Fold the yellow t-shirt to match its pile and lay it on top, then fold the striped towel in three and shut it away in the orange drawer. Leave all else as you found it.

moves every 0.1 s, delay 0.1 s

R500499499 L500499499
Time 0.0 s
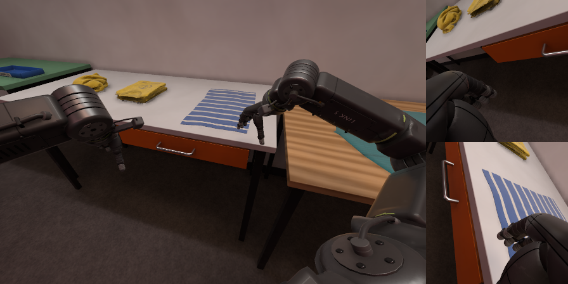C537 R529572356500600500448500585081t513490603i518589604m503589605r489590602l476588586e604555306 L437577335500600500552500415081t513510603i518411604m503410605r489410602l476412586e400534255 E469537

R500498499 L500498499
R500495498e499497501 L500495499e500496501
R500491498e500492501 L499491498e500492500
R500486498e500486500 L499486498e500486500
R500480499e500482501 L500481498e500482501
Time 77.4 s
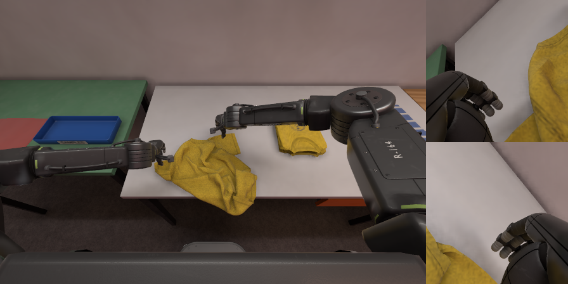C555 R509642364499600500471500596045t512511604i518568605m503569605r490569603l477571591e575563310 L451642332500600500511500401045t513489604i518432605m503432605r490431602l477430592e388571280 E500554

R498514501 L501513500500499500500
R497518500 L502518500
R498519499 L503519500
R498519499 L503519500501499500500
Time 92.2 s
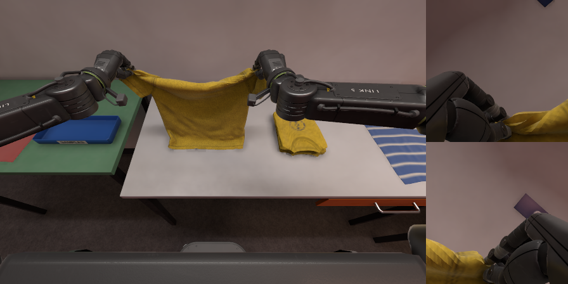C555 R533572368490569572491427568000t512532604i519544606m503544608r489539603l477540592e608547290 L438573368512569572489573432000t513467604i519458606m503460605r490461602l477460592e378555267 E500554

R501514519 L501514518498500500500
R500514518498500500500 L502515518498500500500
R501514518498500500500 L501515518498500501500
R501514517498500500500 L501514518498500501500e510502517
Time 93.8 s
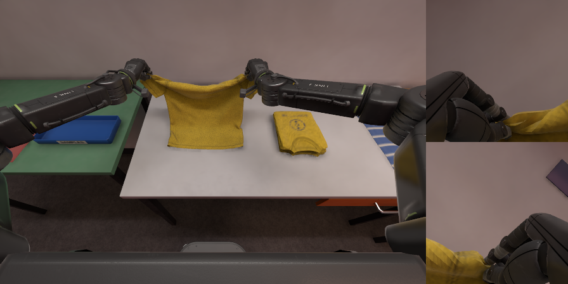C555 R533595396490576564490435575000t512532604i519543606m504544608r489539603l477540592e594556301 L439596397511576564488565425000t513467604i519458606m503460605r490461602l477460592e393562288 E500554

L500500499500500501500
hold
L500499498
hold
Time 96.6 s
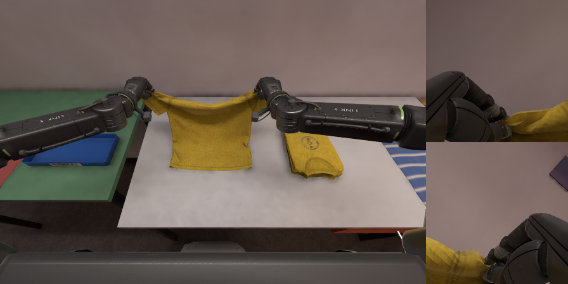C555 R540595370491576564490435575000t512532604i519543606m504544608r489539603l477540592e611555288 L445597371510576564488565425000t513467604i519458606m503460605r490461602l477460592e383562275 E500554

R504499488 L504499488 B509502500
R503499490 L502500490 B507502500
R501499493 L501500493 B505501500
R501499494 L501499494
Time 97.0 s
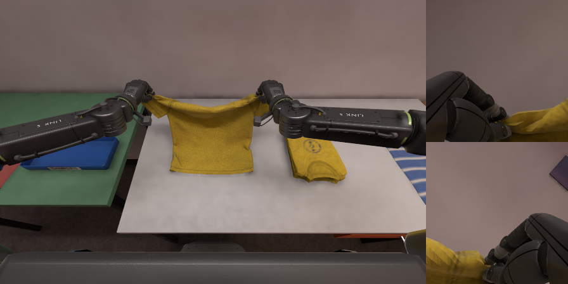C555 R541596366490576564490435576000t512532604i519543606m504544608r489539603l477540592e612556286 L446597367510576564488565425000t513467604i519458606m503460605r490461602l477460592e382562273 E500554

B501501500
hold
hold
hold
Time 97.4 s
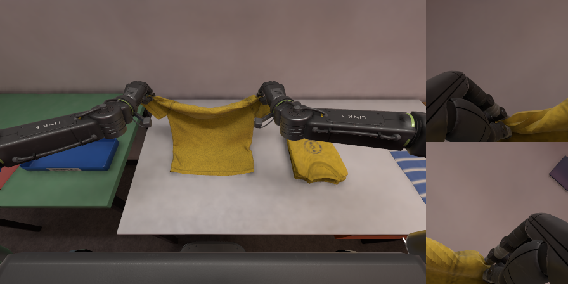C555 R541595366490576564490435575000t512532604i519543606m504544608r489539603l477540592e612556286 L447596367510576564488565425000t513467604i519458606m503460605r490461602l477460592e382562273 E500554

hold
hold
hold
hold
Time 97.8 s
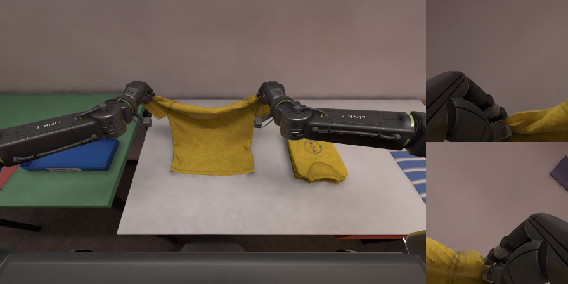C555 R541596366490576564490435576000t512532604i519543606m504544608r489539603l477540592e612556286 L447596367510576564488565425000t513467604i519458606m503460605r490461602l477460592e382562273 E500554

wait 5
R500505505 L500505505
R501511511499500500500 L501512511499500500500
R501516515 L501517515
R500518516 L501517516
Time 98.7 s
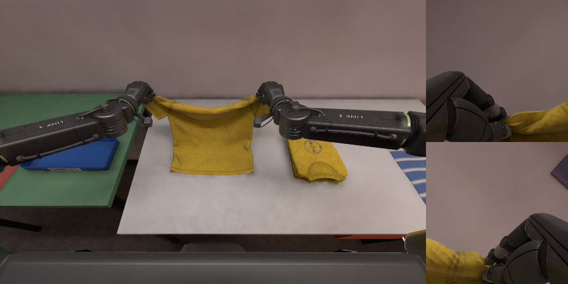C555 R541598369491577564490436576000t512532604i519543606m504544608r489539603l477540592e611557288 L447599369510577563488564424000t513467604i519458606m503460605r490461602l477460592e384564276 E500554

R500517516499500500500 L500517516
R500517516 L500516516499500500500
R500516516 L500517516
R501517516499500500500e488505511 L500517516499500501500
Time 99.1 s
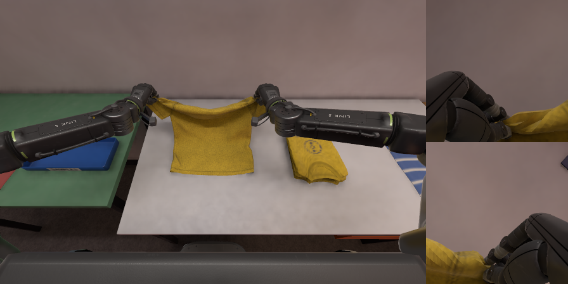C555 R541604375490577563490437577000t512532604i519543606m504544608r489539603l477540592e608561290 L447606375511577562488563424000t513467604i519458606m503460605r490461602l477460592e387568279 E500554

R501518516e487507511 L500517516499500501500
R501518516 L501517516
R500517516499500499500 L501518516
R500517516 L501517516499500500500
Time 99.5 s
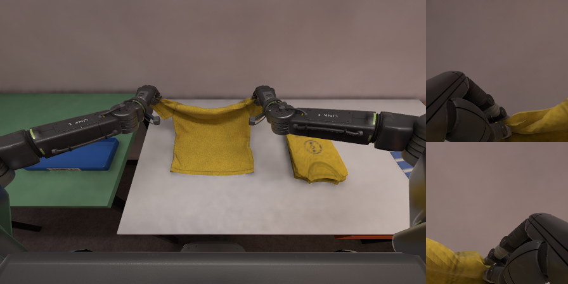C555 R541611381490578562489437577000t512532604i519543606m504544608r489539603l477540592e604563293 L447612381510578561487562423000t513467604i519458606m503460605r490461602l477460592e391571283 E500554

R500517516 L500517516
R500518516499500500500 L500517516e515508513
R500518516 L500518516499499500500
R500518516 L501517516
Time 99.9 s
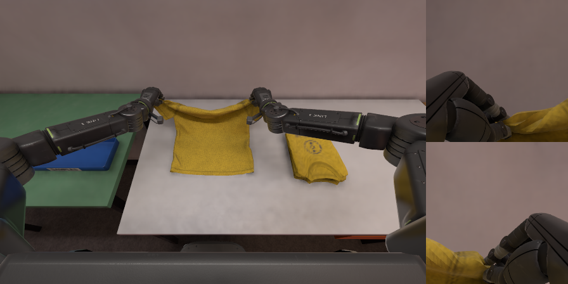C555 R541618387491579561489439578000t512532604i519543606m504544608r489539603l477540592e599567296 L447619388510579561487561422000t513467604i519458606m503460605r490461602l477460592e396574287 E500554

R501517516 L501518516
R501517517e482511509 L501518517
R500518517e480511510 L501518517
R500518516 L500518517
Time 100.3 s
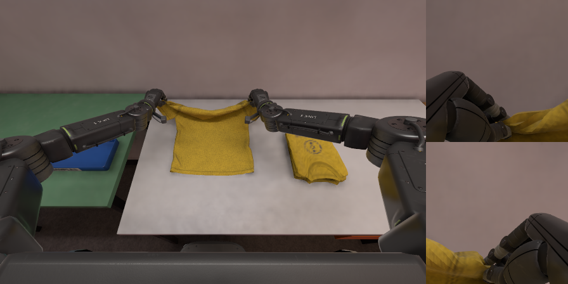C555 R541624393491579560489439578000t512532604i519543606m504544608r489539603l477540592e593571299 L447626394510579560487561422000t513467604i519458606m503460605r490461602l477460592e402579290 E500554

R500518516 L500519516
R501518516 L501518517
R501518517 L502518517
R501519517 L501518517
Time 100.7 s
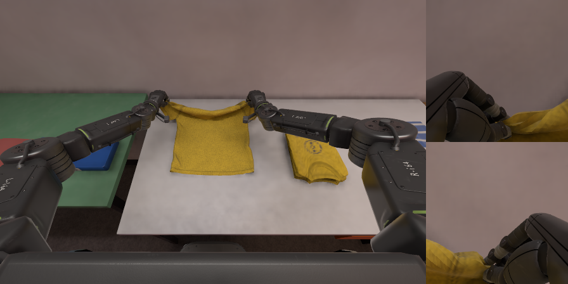C555 R541631400491579560489439578000t512532604i519543606m504544608r489539603l477540592e586576301 L447632401510579560487561422000t513467604i519458606m503460605r490461602l477460592e410585293 E500554

R500519517 L500518517501500501500
R500518516500501500500 L500517515
R500512510 L500514509
L500508502499499500500
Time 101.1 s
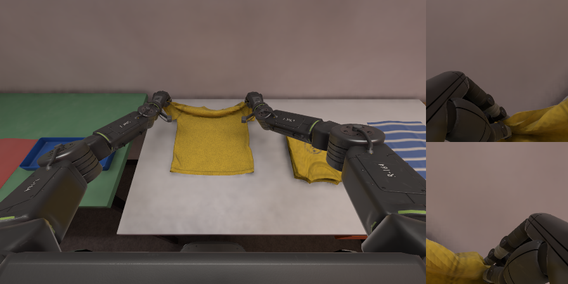C555 R541638406491579560489439579000t512532604i519543606m504544608r489539603l477540592e577583302 L447639407510579560487561422000t513467604i519458606m503460605r490461602l477460592e422592295 E500554

R501500499
hold
hold
hold
